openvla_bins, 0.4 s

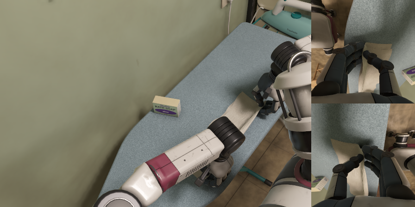R 362 4 1103, -2 55 83, 77 54 -34, 1, tips 0 -8 143, 23 7 145, 0 11 147, -23 8 145. L 157 207 964, -2 56 83, -76 -55 35, 1, tips 0 9 143, 23 -6 146, 0 -10 147, -23 -7 145. Camera 1796, -11 -64 -76

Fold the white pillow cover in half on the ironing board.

127 126 127 128 128 128 0 128 128 128 128 128 128 128 128 128 128 128 128 126 125 127 128 129 127 0 128 128 128 128 128 128 128 128 128 128 128 128
